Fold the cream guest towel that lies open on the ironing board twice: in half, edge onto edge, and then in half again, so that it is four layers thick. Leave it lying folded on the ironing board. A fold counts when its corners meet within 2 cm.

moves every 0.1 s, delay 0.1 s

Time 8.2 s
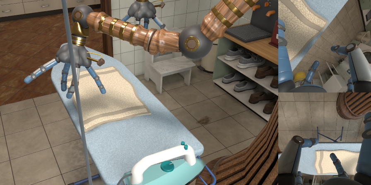C533 R501642602500600500469500405064t500458679i646500657m500542679r354500657e592578653 L429653499474593473535483408065t500542679i646500657m500458679r354500657e544594475

L501496520511522498500e496497477
L500491525511521499500e494494478
L501487527509519500500e490490481
L503487527508517500500e489488482
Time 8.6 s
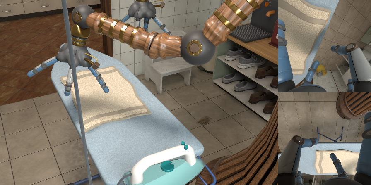C533 R501642602500600500469500405064t500458679i646500657m500542679r354500657e592578653 L429652509472596495503496400065t500542679i646500657m500458679r354500657e543593465

L506489526507516500500e489488482
L509490522506514499500e489488482
L509490515506511498500e489487482
L509490507506507497500e488484480
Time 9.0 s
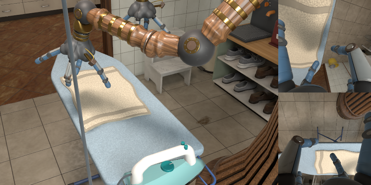C533 R501642602500600500469500405064t500458679i646500657m500542679r354500657e592578653 L432649520473596509480504402065t500542679i646500657m500458679r354500657e540589457

L507488497505502497500e486481477
L505488488504497496500e486479476
L504489481503493495500e486478476
L504489477502492494500e487478477
